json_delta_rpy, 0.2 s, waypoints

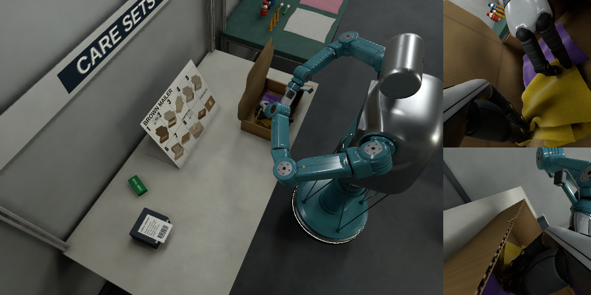R 480 -65 33, 30 22 -93, 0 97 23, 0, tips 13 36 125, 22 50 126, 1 52 126. L 556 24 59, 31 13 -94, -52 85 -5, 0, tips 12 -41 126, 21 -49 125, 4 -53 128. Base. Camera 341 915 1228, 22 -48 -85, -90 -43 0

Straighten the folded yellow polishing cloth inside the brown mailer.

{"right": {"position": {"x": -0.6, "y": -1.2, "z": -1.0}, "rotation": {"roll": -0.1, "pitch": 0.2, "yaw": -0.1}, "thumb": {"thumb_x": 6.0, "thumb_y": 36.1, "thumb_z": -17.4}, "index": {"index_x": -3.9, "index_y": -23.0, "index_z": -12.0}, "middle": {"middle_x": 3.6, "middle_y": -12.5, "middle_z": -6.9}}, "left": {"position": {"x": 4.2, "y": 4.0, "z": -3.8}, "rotation": {"roll": 0.5, "pitch": -1.4, "yaw": 1.0}, "thumb": {"thumb_x": 3.7, "thumb_y": -8.8, "thumb_z": -2.1}, "index": {"index_x": -0.3, "index_y": 0.7, "index_z": -0.4}, "middle": {"middle_x": 0.6, "middle_y": 5.8, "middle_z": -2.9}}}
